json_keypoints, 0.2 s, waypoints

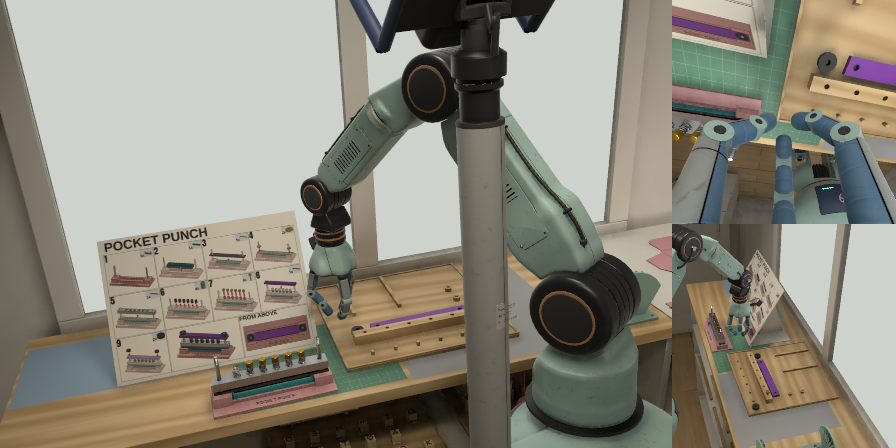R 463 177 117, -2 0 -100, -51 -86 1, 19, tips 0 -17 146, 15 9 147, -15 8 147. Base. Camera -601 646 787, 84 -38 -38, -44 -90 -7
{"arm": {"points": [465.9, 177.9, 237.3, 473.2, 194.2, 117.1, 453.4, 160.7, 117.6], "thumb": [0.0, -17.5, 146.2], "index": [15.2, 8.6, 146.7], "middle": [-15.2, 8.5, 146.7]}, "base": [0.0, 0.0, 0.000]}

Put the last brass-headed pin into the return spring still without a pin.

{"arm": {"points": [463.8, 81.8, 227.6, 470.9, 96.9, 107.3, 451.7, 64.5, 108.0], "thumb": [0.0, -17.6, 146.1], "index": [15.3, 8.6, 146.6], "middle": [-15.1, 8.6, 146.6]}, "base": [0.0, -0.5, 0.000]}
